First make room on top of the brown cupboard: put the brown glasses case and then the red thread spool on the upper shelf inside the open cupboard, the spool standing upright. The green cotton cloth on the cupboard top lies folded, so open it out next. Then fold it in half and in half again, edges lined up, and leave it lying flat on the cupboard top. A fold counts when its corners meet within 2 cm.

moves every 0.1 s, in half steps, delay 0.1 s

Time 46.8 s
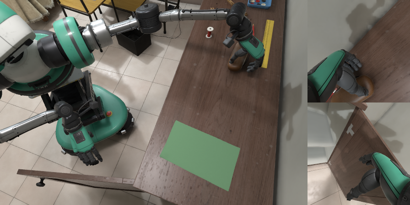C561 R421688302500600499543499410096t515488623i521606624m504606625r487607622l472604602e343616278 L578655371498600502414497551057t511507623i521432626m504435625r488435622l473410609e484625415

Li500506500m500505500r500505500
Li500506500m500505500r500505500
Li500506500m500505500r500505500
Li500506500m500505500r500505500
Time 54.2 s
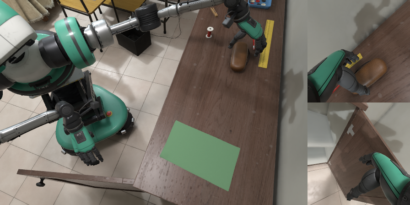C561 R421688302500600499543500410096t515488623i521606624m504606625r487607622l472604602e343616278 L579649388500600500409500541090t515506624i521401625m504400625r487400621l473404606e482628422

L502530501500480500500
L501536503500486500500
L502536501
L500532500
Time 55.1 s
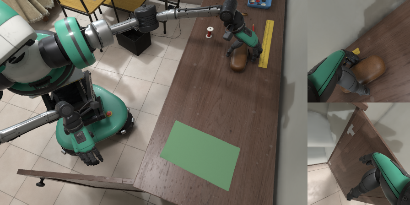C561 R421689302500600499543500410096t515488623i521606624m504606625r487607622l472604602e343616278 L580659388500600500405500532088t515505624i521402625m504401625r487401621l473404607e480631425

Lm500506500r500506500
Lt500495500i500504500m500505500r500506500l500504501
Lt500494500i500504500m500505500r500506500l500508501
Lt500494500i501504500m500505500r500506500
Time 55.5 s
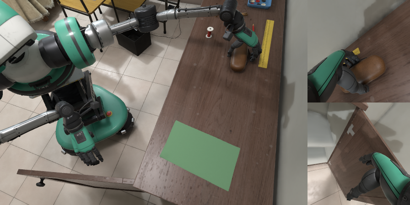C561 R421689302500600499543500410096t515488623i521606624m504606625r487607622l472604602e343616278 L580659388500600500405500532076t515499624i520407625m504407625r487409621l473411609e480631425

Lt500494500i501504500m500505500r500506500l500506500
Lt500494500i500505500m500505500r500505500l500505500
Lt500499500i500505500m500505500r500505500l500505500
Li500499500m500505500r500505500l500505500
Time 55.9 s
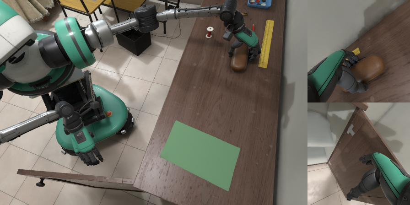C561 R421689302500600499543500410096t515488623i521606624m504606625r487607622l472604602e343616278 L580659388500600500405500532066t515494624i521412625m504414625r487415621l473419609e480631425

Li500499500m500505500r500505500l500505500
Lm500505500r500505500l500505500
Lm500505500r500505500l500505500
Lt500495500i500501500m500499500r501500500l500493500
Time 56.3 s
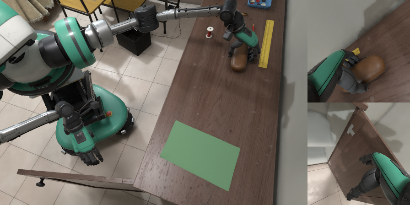C561 R421689302500600499543500410096t515488623i521606624m504606625r487607622l472604602e343616278 L580659388500600500405500532065t516496624i521412625m504420625r487421621l473426609e480631425

Lt499490500i500504500m500499500
Lt500485500i500506500m499500500
Lm500503499r500501500l500499500
Lt500487499i500507500m500506499r500504500
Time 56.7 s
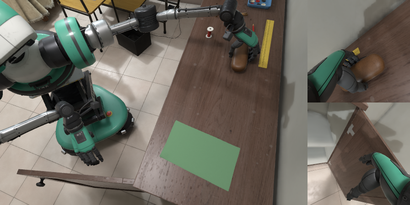C561 R422689302500600499543500410096t515488623i521606624m504606625r487607622l472604602e343616278 L580659388500600500405500532061t516492624i521413625m504418625r488419621l473418609e480631425

Lr500503500
hold
Lr500503500
Li499505500
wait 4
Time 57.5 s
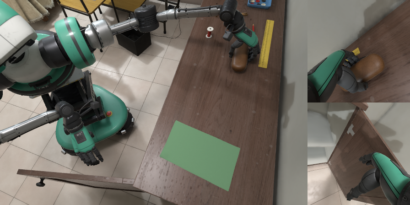C561 R422689302500600499543500410096t515488623i521606624m504606625r487607622l472604602e343616278 L580659388500600500405500532059t516492624i521415625m504420625r487420622l473418609e480631425

L499476502
L496454500
L479436491500508500500
L456434484500518500500
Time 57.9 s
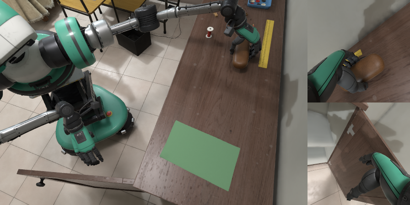C561 R422689302500600499543500410096t515488623i521606624m504606625r487607622l472604602e343616278 L578651388500600500406500534059t516492624i521415625m504420625r487420622l473418609e481630424

L429456478500526500500
L410482473500534500500t499488499e472536544
L403496469500538500500e469536544
L400500467499540502500e471530538
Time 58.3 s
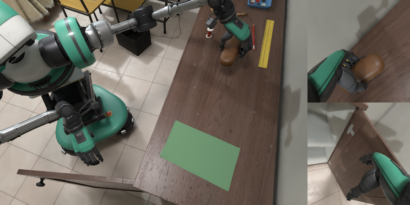C561 R422689302500600499543500410096t515488623i521606624m504606625r487607622l472604602e343616278 L560645382502600500416501555059t516492624i521415625m504420625r487420622l473418609e476637432

L398502466501538503500
L400498467501538503500
L400500467501540503500
L401500465499540502500
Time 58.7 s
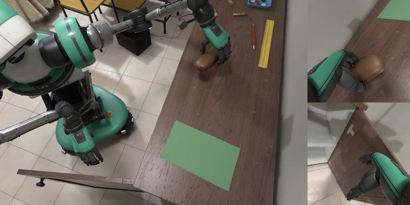C561 R421689302500600500543500410096t515488623i521606624m504606625r487607622l472604602e343616278 L539645375501600501435501576059t515492624i521415625m504420625r487420622l473418609e470643438

L401502465499538502500
L398500466500538504500e482518513
L398500466500538504500e486510510
L400500467499540502500t498487500i501504500
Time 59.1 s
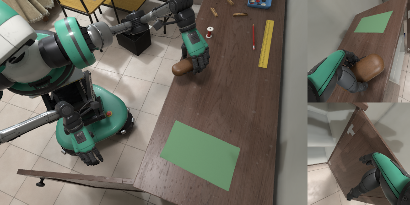C561 R422689302500600499543500410096t515488623i521606624m504606625r487607622l472604602e343616278 L520645369501600500456500590059t515492624i521415625m504420625r487420622l473418609e467647440

L400500467499540502500
L400500467501538503500
L400500464501538503500
L400504464501538503500e499502502
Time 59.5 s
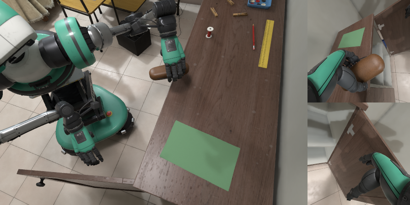C561 R421689302500600499543500410096t515488623i521606624m504606625r487607622l472604602e343616278 L498645362501600500483500599059t514492625i522416625m504420625r487420622l473418609e465650441

L402516468499538502500
L408534469499536502500
L431564477501526503500
L458594487501516503500
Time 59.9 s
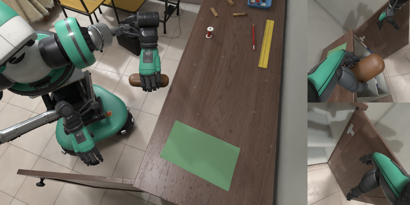C561 R421689302500600499543500410096t515488623i521606624m504606625r487607622l472604602e343616278 L477653354502600501511499599059t514492625i522416625m504420625r487420622l473418609e462653442

L480608494t500487499i499504500e445528531
L494610498e443522530
L500612500e448518526
L500612500e453514522
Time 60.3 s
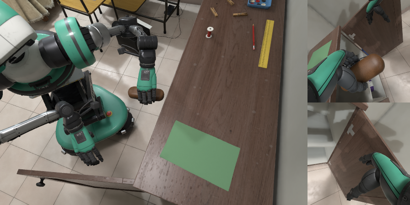C561 R421688302500600499543500410096t515488623i521606624m504606625r487607622l472604602e343616278 L475674354500600500515500599059t515492624i521416625m504420625r487420622l473419609e453658447

L499612502e459512516
L499612502e466508512
L502614501
L504612498500498500500
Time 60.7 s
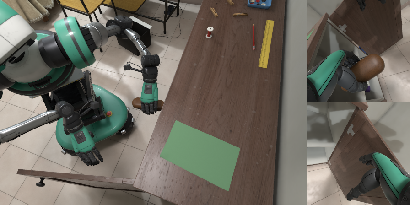C561 R421689302500600499543500410096t515488623i521606624m504606625r487607622l472604602e343616278 L475698353500600500515500599059t515492624i521416625m504420625r487420622l473419609e445660451

L513610491500490500500
L524604485499480497500
L537588476499470497500
L546572470498464499500
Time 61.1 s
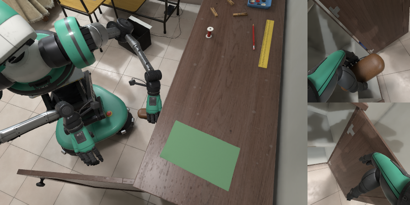C561 R422689302500600499543500410096t515488623i521606624m504606625r487607622l472604602e343616278 L479722351500600501505499600059t515492624i521416625m504420625r487420622l473419609e444664449

L548554466498462499500
L548540466498462499500t501488499
L548530466498462499500
L548524466498460499500
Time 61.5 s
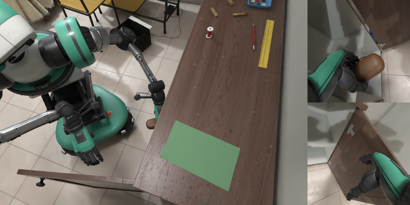C561 R421689302500600499543500410096t515488623i521606624m504606625r487607622l472604602e343616278 L491733343500600500474500596059t516492624i521416625m504420625r487420622l473419609e446674439

L548518466500460500500
L548516466500462500500
L550516466498462499500
L550516466499460497500
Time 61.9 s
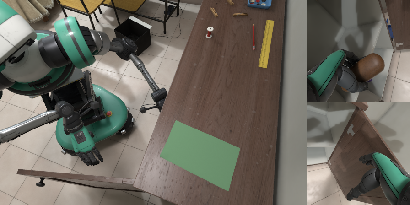C561 R421689302500600499543500410096t515488623i521606624m504606625r487607622l472604602e343616278 L500737336500600500451500587059t516492624i521416625m504420625r487420622l473419609e446681432

L548514466501460498500
L548514466500462500500
L550520466498464499500
L554524468499466497500
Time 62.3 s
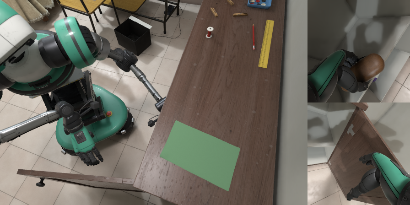C561 R421689302500600499543500410096t515488623i521606624m504606625r487607622l472604602e343616278 L511741329500600500428500569059t516492624i521416625m504420625r487420622l473419609e446689418

L547522475501474498500
L534520484500484500500t499487499
L519512493498492499500
L508502498
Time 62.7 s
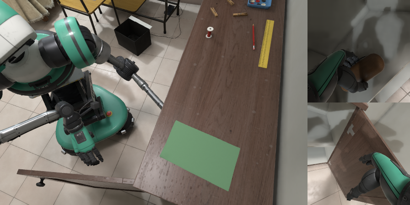C561 R422689302500600499543500410096t515488623i521606624m504606625r487607622l472604602e343616278 L520746324500600500417500556059t516492624i521415625m504420625r487420622l473419609e448692406

hold
hold
L500508500500498500500
L497518501
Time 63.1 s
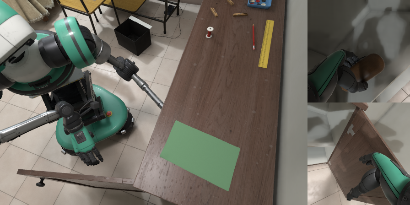C561 R421689302500600500543500410096t515488623i521606624m504606625r487607622l472604602e343616278 L520746324500600500417501556059t516492624i521415625m504420625r487420622l473419609e448692405

L497522501
L500520500502500501500
L500510500
hold
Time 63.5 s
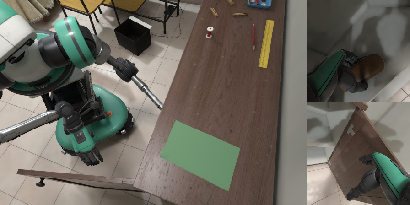C561 R421689302500600499543500410096t515488623i521606624m504606625r487607622l472604602e343616278 L520750324500600500417500555059t515492624i521415625m504420625r487421622l473419609e447692404

L499504502
hold
Lt499491500i500503500m501502500
L499502502t500497500i500501500m500501500r500501500
L499498502t500501500i500499500m500499500r500499500l500499500
Lt500501500i500499500r500498500l500498500
Lt500501500i500498500m500498500r500498500l500497500
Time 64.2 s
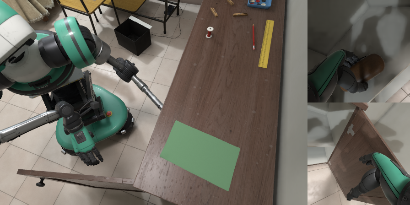C561 R421689302500600500543500410096t515488623i521606624m504606625r487607622l472604602e343616278 L520750324500600500417499555061t516493624i521414625m504419625r487420622l473418609e447692404

Lt500502500i500498500m500497500r500497500l500497500
Lt500505500i500495500m500493500r500493500l500493500
Lt500509500i500489500m500487500r500486500l500489497
Lt500509500i500491500m500487500r500486500l500489496
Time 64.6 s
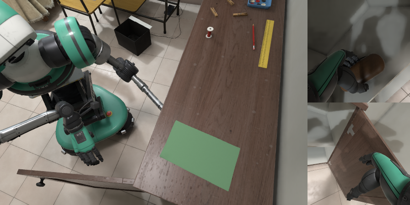C561 R421689302500600500543500410096t515488623i521606624m504606625r487607622l472604602e343616278 L520750324500600500417500555075t516499624i521407625m504411625r487411622l472409608e447692404

Lm500491500r501490500l500492497
hold
hold
hold
L500492500498500496500
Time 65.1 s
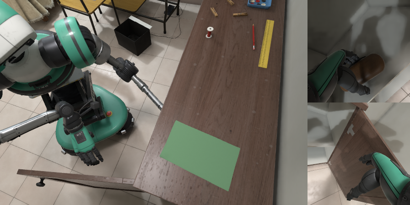C561 R421689302500600500543500410096t515488623i521606624m504606625r487607622l472604602e343616278 L520750324500600500417500555088t516505624i521402625m504402625r488401622l472401605e447692404

L497480501494500491500
L492464505491502485500
L485448509487504480500
L473446516487512482500
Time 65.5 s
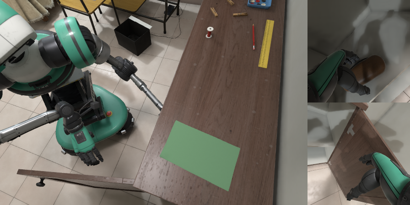C561 R422689302500600500543500410096t515488623i521606624m504606625r487607622l472604602e343616278 L519746324506600496417507556088t516505624i521402625m504402625r488401622l472401605e445693407

L458462525497526491500
L446476532503534499500
L441482533505536503500
L441482533507538504500
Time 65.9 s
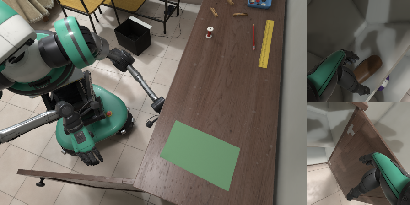C561 R421689302500600500543500410096t515488623i521606624m504606625r487607622l472604602e343616278 L509737330512599491431515570088t516505624i521402625m504402625r488401622l472401605e442687426

L441482533508538505500
L441482533507538507500
L442482532506538506500
L442480534507536504500
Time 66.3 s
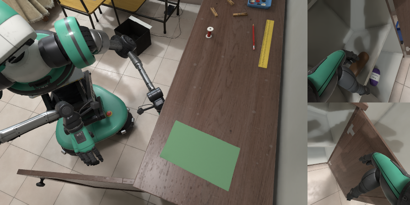C561 R421689302500600500543500410096t515488623i521606624m504606625r487607622l472604602e343616278 L498734336508599493450510586088t516505624i521402625m504402625r488401622l472401605e445677436

L443474537507536504500
L444464540508538505500t499494500i500506500m500505500r500504500l500504502
L445452545508538505500t499488500i500511500m500511500r500510500l500509504
L453438551506534506500t500487500i500512500m500512500r500511500l500510504
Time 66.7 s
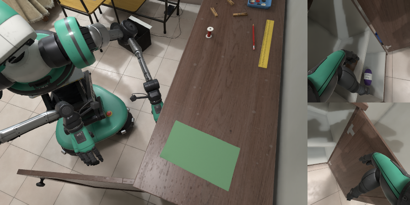C561 R421689302500600500543500410096t515488623i521606624m504606625r487607622l472604602e343616278 L485728344504600496475505597085t515504624i521404625m504403625r488402622l472402606e449663447

L465422554506528506500t500496500i500502500m500501500l500506502
L477410554505522503500t500492500i500504500m500502500r500505500l500504500
L494404551503514502500t500499500i500501500m500501500
L506400549t500496500i500504500m500503500
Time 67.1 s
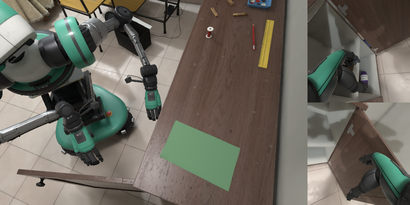C561 R421689302500600500543500410096t515488623i521606624m504606625r487607622l472604602e343616278 L477709357501600499497501600063t515491624i521414625m504412625r488414622l473415610e441649457

L513398546t500501500i500501500l499495499
L516398546m500502500l499497499
L517398547m500502500l499497499
L516398546l499498499
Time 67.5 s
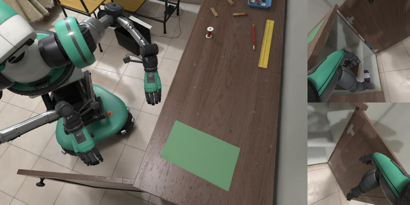C561 R421689302500600500543500410096t515488623i521606624m504606625r487607622l472604602e343616278 L479687367501600500499500600060t515490624i521416625m504414625r488415622l473415610e434648460

L516398546l499497499
L516398546
Re500498500 L517398547e520486499
Re500496500 L522400547501498503500e524480499
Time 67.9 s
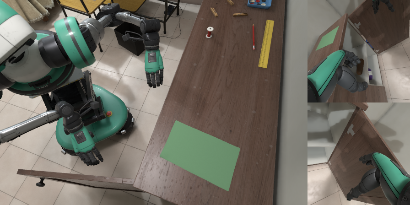C561 R421689302500600500543500410096t515488623i521606624m504606625r487607622l472604602e343616278 L482668376501600500499500600060t515491624i521416625m504415625r488415622l473416611e434649460

L531406551501494503500e528480497
L546418558499488502500e527480496
L563436562500480500500e523474498
Re498504499 L576454563502474501500e521474497
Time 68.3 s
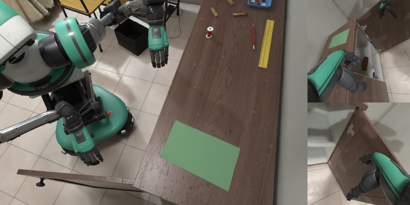C561 R421689302500600500543500410096t515488623i521606624m504606625r487607622l472604602e343615278 L489649387500600500494500600060t515491624i521416625m504415625r488415622l473416611e439644459

L587472565502470501500e521476497
L592488564500466500500e517482496
L594492561501466498500e525492490
L594496561501464498500e534502484
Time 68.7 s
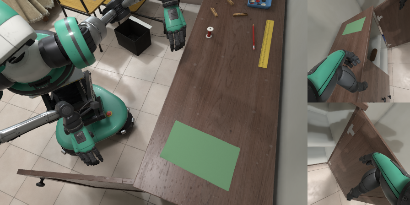C561 R422689302500600499543500410096t515488623i521606624m504606625r487607622l472604602e343616278 L507642400499600500472500596060t515491624i521416625m504415625r488415622l473416611e443639459

L596496562501464498500
L596496562501464498500
L594498561501464498500e540490478
L593498559501464498500e546492473
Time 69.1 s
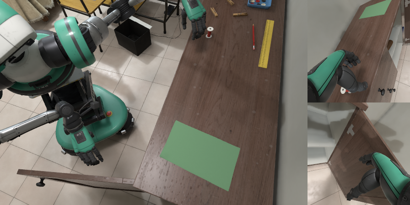C561 R421689302500600499543500410096t515488623i521606624m504606625r487607622l472604602e343616278 L530641415499600500445499584060t515491624i521416625m504415625r488415622l473416611e453637454

L589498557501466498500e543492470
L577498550501472498500e542494468
L557498537501478498500
L535498523501486498500
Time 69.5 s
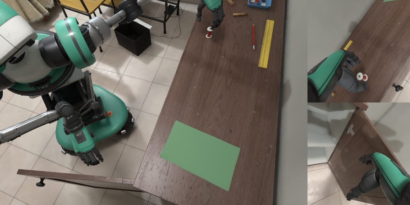C561 R421689302500600500543500410096t515488623i521606624m504606625r487607622l472604602e343616278 L546641425499600500429499571060t515491624i521416625m504415625r488415622l473416611e461636448

hold
hold
hold
L503516499t500496500i500504500m500504500r500504500l499498499
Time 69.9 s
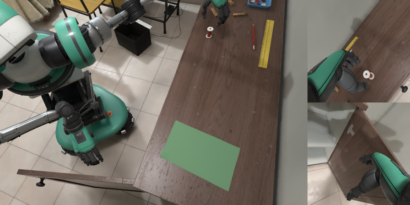C561 R421689302500600499543500410096t515488623i521606624m504606625r487607622l472604602e343616278 L551641427500600500425499566060t515491624i521416625m504415625r488415622l473416611e463634447

L502534497t500495500i500502500m500501500l499501498
L502544497t500498500i500502500m500502500r500502500l499495498
L501546498t500498500i500502500m500501500r500501500l500500498
L500542500t500494500i500504500m500503500
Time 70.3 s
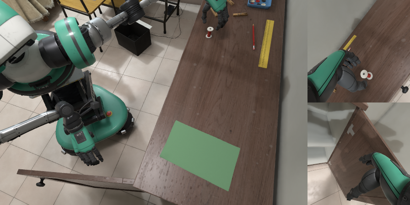C561 R421689302500600500543500410096t515488623i521606624m504606625r487607622l472604602e343616278 L552647427500600501425499566054t515487624i521418625m504417625r488418622l472417610e462637448

L500534500t500499500i500501500m500501500
L500520500t500501500m500501500l500501500
hold
hold
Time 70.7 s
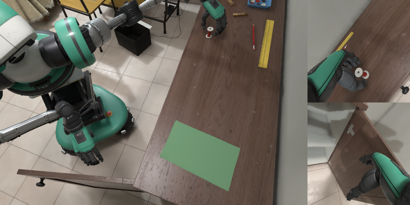C561 R421689302500600499543500410096t515488623i521606624m504606625r487607622l472604602e343616278 L552654427500600500425500566051t515486624i521420625m504419625r488419622l473417609e460640449

hold
Lt500495500i500505500m500505500r500505500l500506500
hold
Li500505500m500505500r500505500l500505500
Lt500496500i500505500m500505500r499505500l500506500
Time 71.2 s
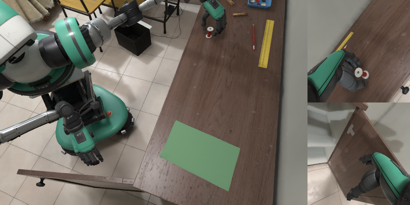C561 R421689302500600499543500410096t515488623i521606624m504606625r487607622l472604602e343616278 L552654427500600500425500566043t515482624i521424625m504424625r488423622l473423609e460640449

Lt500496500i500505500m500505500r499506500
Lt500496500i500505500m500505500r500506500l500505500
Lt500496500i500505500m500505500r500506500l500505500
Lt500496500i500505500m500505500r500506500l500505500
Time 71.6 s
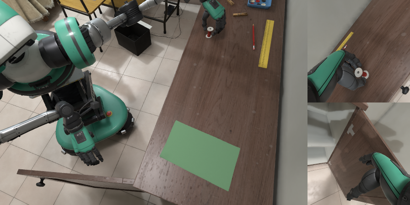C561 R421689302500600499543500410096t515488623i521606624m504606625r487607622l472604602e343616278 L552654427500600500425500566031t515477624i521431625m504431625r487431622l473430609e460640449

Lt500496500i500505500m500505500r500506500l500505500
Lt500495500i500505500m500505500r500506500l500505500
Lt500495500i500505500m500505500r500506500l500505500
Lt500498500i500501500m500501500l500505500
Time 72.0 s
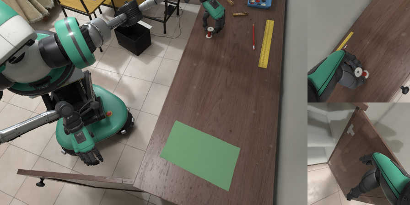C561 R421689302500600500543500410096t515488623i521606624m504606625r487607622l472604602e343616278 L552654427500600500425500566023t515474625i521436626m504436626r487439622l473436609e460640449

Lt500494498i500502499m500501499
Lt500489497i500504498m500502498
Lt501488497i500506498m500503498
Lm500504498
